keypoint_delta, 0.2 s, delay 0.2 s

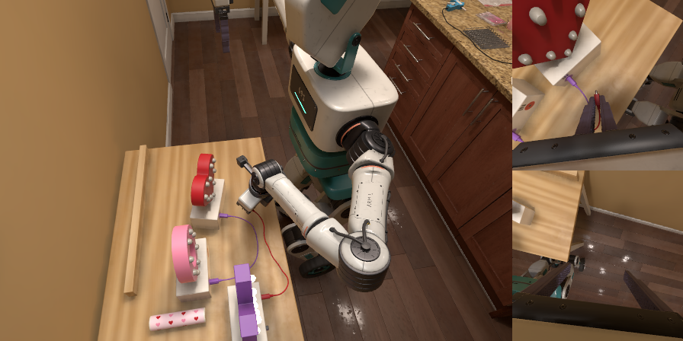R -117 577 1016, 0 100 0, -25 0 97, 128. L -12 845 474, -17 97 18, 64 -3 77, 12. Base. Camera 927, 1 80 59, 100 -1 0

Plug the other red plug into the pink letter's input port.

R500500500 L467502427469499480502500489 B500500500
